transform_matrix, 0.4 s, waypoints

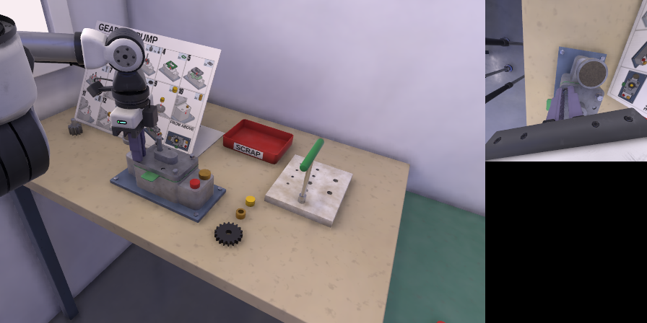R 560 116 98, 0 0 -100, 93 37 -1, 9. Base. Camera 124 -336 517, 74 34 -58, 46 -88 7
matrix: -0.373 0.928 -0.005 0.560 0.928 0.373 -0.003 0.116 -0.001 -0.006 -1.000 0.098; gripper: 0.009
base: 0.000 0.000 0.000

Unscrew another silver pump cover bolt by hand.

gripper: 0.024
